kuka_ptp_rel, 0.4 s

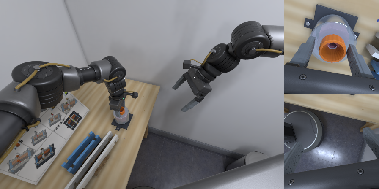R joints 107 63 -107 126 -55 15 73, 435 -263 279, 6 50 -87, 99 -11 0, 110. L joints 85 -8 -110 59 -71 5 39, 560 -10 100, 0 0 -100, -87 50 0, 59. Torso joints 816. Base. Head -14 49. Camera 126 -20 709, 64 -16 -75, -25 -97 0

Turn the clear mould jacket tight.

R: PTP_REL {A1 -0.17, A2 0.02, A3 -0.07, A4 -0.02, A5 0.10, A6 -0.15, A7 -0.12}
L: PTP_REL {A1 -0.25, A2 -0.10, A3 0.13, A4 -0.27, A5 -0.19, A6 -0.39, A7 40.30}
SET_torso({t1 1.3})
